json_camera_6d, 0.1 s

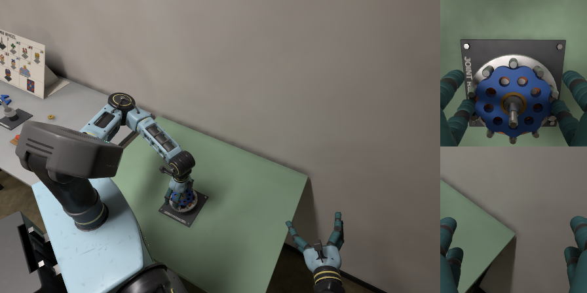R 260 217 732, 9 -59 80, 92 -26 -30, 112, tips 19 -66 131, 19 66 131, -19 66 131, -19 -66 131. L -163 189 1065, -16 60 78, 47 -65 60, 99, tips 19 58 131, 19 -58 131, -19 -51 133, -19 51 133. Base. Camera 997, 3 -67 -75
{"right": {"position": [0.260, 0.217, 0.732], "rotation": [-0.387, -0.761, -0.521, 0.918, -0.264, -0.296], "gripper": 0.112, "thumb": [0.019, -0.066, 0.131], "index": [0.019, 0.066, 0.131], "middle": [-0.019, 0.066, 0.131], "ring": [-0.019, -0.066, 0.131]}, "left": {"position": [-0.163, 0.189, 1.065], "rotation": [-0.870, -0.462, 0.173, 0.466, -0.655, 0.595], "gripper": 0.099, "thumb": [0.019, 0.058, 0.131], "index": [0.019, -0.058, 0.131], "middle": [-0.019, -0.051, 0.133], "ring": [-0.019, 0.051, 0.133]}, "base": [0.000, 0.000, 0.000]}

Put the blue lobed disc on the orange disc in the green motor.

{"right": {"position": [0.260, 0.217, 0.732], "rotation": [-0.387, -0.761, -0.521, 0.918, -0.264, -0.296], "gripper": 0.112, "thumb": [0.019, -0.066, 0.131], "index": [0.019, 0.066, 0.131], "middle": [-0.019, 0.066, 0.131], "ring": [-0.019, -0.066, 0.131]}, "left": {"position": [-0.163, 0.186, 1.062], "rotation": [-0.869, -0.463, 0.172, 0.466, -0.654, 0.595], "gripper": 0.100, "thumb": [0.019, 0.058, 0.131], "index": [0.019, -0.058, 0.132], "middle": [-0.019, -0.054, 0.132], "ring": [-0.019, 0.053, 0.132]}, "base": [0.000, 0.000, 0.000]}
